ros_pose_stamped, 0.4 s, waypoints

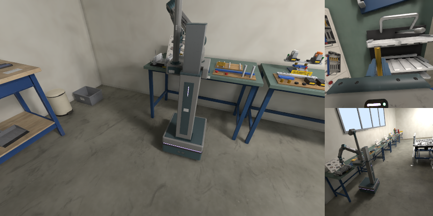R 461 241 124, 0 0 -100, -100 9 0, 15. Base. Camera -1295 -133 569, 78 26 -57, 31 -95 0
pose: {position: {x: 0.4610, y: 0.2405, z: 0.1236}, orientation: {x: 0.674, y: -0.738, z: 0.001, w: 0.000}}
gripper: {position: 0.0153}
base: {forward: 0.0000, left: 0.0000, turn_left: 0.000}

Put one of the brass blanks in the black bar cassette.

pose: {position: {x: 0.4617, y: 0.2408, z: 0.0891}, orientation: {x: 0.675, y: -0.738, z: 0.001, w: 0.000}}
gripper: {position: 0.0004}
base: {forward: 0.0001, left: 0.0000, turn_left: 0.000}
